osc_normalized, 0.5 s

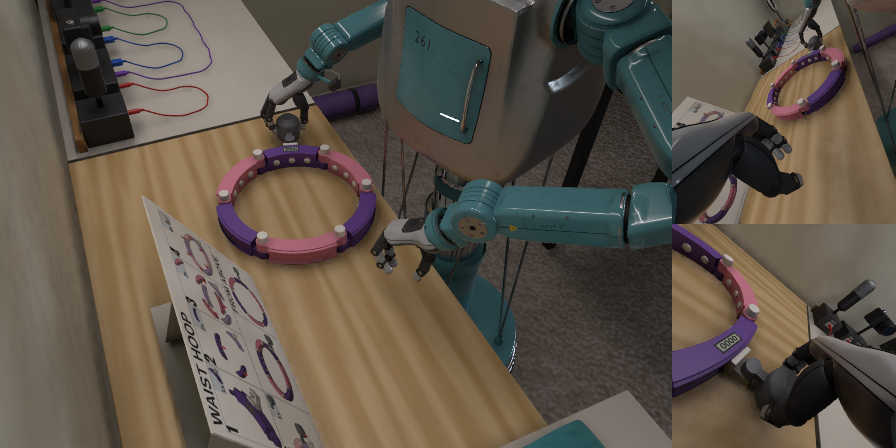R 209 -376 38, 0 1 -100, 86 -51 0, 49, tips 15 13 125, 21 77 125, 4 78 126. L 350 174 118, 0 0 -100, -37 93 0, 32, tips 15 -23 124, 22 -70 126, 4 -71 126. Base. Camera 868 636 897, -44 -56 -70, -78 62 0

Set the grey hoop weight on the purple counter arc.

[0.000, 0.000, 0.000, 0.000, 0.000, 0.000, -0.38, 0.000, -0.063, 0.001, 0.001, 0.073, 0.001, 0.003, 0.069, 0.001, 0.000, 0.000, 0.000, 0.000, 0.000, 0.000, 0.32, 0.000, 0.000, 0.000, 0.000, 0.000, 0.000, 0.000, 0.000, 0.000, 0.000, 0.000, 0.000]
